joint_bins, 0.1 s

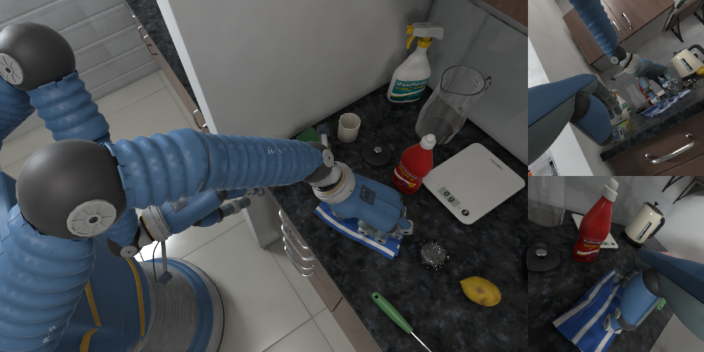R joints 134 -12 -1 87 -44 -33 94, 808 -282 26, 0 -1 -100, 66 -75 1, 100, tips 27 12 198, 42 138 200, 11 137 200, -18 65 107. L joints 129 -20 47 128 43 103 -20, 579 -77 87, 77 0 -64, -64 0 -77, 34, tips 26 -45 198, 42 -105 200, 11 -104 199, -19 -64 106. Torso joints 135. Camera 488 -458 865, 17 46 -87, 85 -52 -10

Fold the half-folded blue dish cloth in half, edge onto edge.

130 130 129 131 124 135 122 166 128 128 128 128 128 128 128 128 128 128 128 128 128 128 128 128 128 128 128 56 128 128 128 128 128 128 128 128 128 128 128 128 128
